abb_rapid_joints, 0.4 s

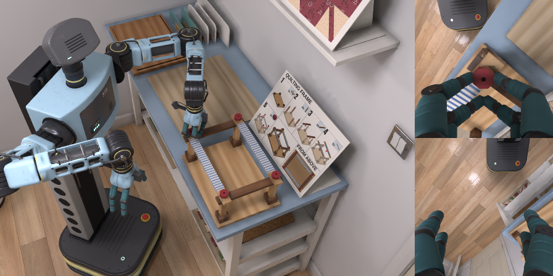R joints -12 125 34 122 129 -87 -45, 360 -250 1137, 0 0 -100, 0 100 0, 112, tips 19 -66 131, 19 66 131, -19 66 131, -19 -66 131. L joints 88 48 -83 118 92 -96 -27, 410 149 1006, 0 0 -100, 10 99 0, 23, tips 18 19 130, 19 -20 130, -19 -5 126, -19 5 126. Torso joints 709. Base. Camera 832 -851 2259, -23 61 -76, 93 36 1
T_ROB_R: MoveAbsJ [-11.8,124.8,34.4,122.2,128.8,-86.7,-44.7], vmax, fine, tool0;
T_ROB_R: g_MoveTo 111.7;
T_ROB_R: Set_thumb [18.6,-65.9,131.2];
T_ROB_R: Set_index [18.6,65.7,131.2];
T_ROB_R: Set_middle [-18.6,65.7,131.2];
T_ROB_R: Set_ring [-18.6,-65.7,131.2];
T_ROB_L: MoveAbsJ [88.2,48.1,-82.6,117.5,91.6,-96.0,-26.6], vmax, fine, tool0;
T_ROB_L: g_MoveTo 22.8;
T_ROB_L: Set_thumb [18.3,18.9,129.8];
T_ROB_L: Set_index [18.6,-20.1,130.4];
T_ROB_L: Set_middle [-18.6,-5.0,125.8];
T_ROB_L: Set_ring [-18.6,5.3,125.8];
Set_torso [708.6];
Set_base [0.0,0.0,0.0];

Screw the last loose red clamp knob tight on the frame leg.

T_ROB_R: MoveAbsJ [-11.7,124.7,34.4,122.2,128.8,-86.8,-44.7], vmax, fine, tool0;
T_ROB_L: MoveAbsJ [88.2,46.0,-82.3,119.0,91.8,-96.2,-80.9], vmax, fine, tool0;
T_ROB_L: g_MoveTo 7.6;
T_ROB_L: Set_thumb [18.3,-4.8,119.2];
T_ROB_L: Set_index [18.1,15.8,111.0];
T_ROB_L: Set_middle [-18.6,13.1,114.7];
T_ROB_L: Set_ring [-18.6,-13.3,114.2];
Set_base [-0.1,0.1,0.0];
